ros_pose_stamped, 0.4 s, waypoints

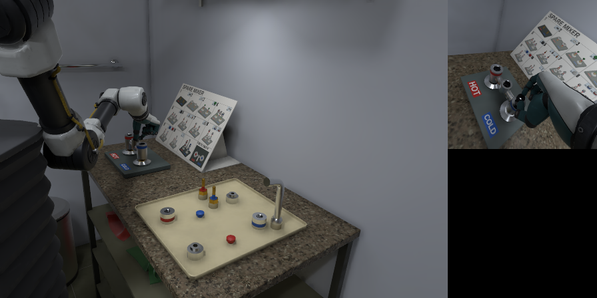R 596 -220 116, 13 18 -98, 94 -33 7, 6, tips 18 31 107, 18 60 108, 7 44 67, -10 42 60, -22 40 54. Base. Camera -500 -508 512, 93 -2 -36, 0 -100 5
pose: {position: {x: 0.5958, y: -0.2203, z: 0.1156}, orientation: {x: -0.809, y: -0.577, z: -0.105, w: 0.034}}
gripper: {position: 0.0057}
thumb: {thumb_x: 0.0179, thumb_y: 0.0314, thumb_z: 0.1068}
index: {index_x: 0.0183, index_y: 0.0603, index_z: 0.1080}
middle: {middle_x: 0.0066, middle_y: 0.0439, middle_z: 0.0671}
ring: {ring_x: -0.0099, ring_y: 0.0418, ring_z: 0.0596}
little: {little_x: -0.0217, little_y: 0.0399, little_z: 0.0543}
base: {forward: 0.0000, left: 0.0000, turn_left: 0.000}

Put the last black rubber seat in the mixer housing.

pose: {position: {x: 0.5947, y: -0.2228, z: 0.1099}, orientation: {x: -0.809, y: -0.577, z: -0.105, w: 0.034}}
gripper: {position: 0.0027}
thumb: {thumb_x: 0.0176, thumb_y: 0.0327, thumb_z: 0.1057}
index: {index_x: 0.0190, index_y: 0.0564, index_z: 0.1060}
middle: {middle_x: 0.0066, middle_y: 0.0439, middle_z: 0.0672}
ring: {ring_x: -0.0100, ring_y: 0.0422, ring_z: 0.0590}
little: {little_x: -0.0214, little_y: 0.0399, little_z: 0.0545}
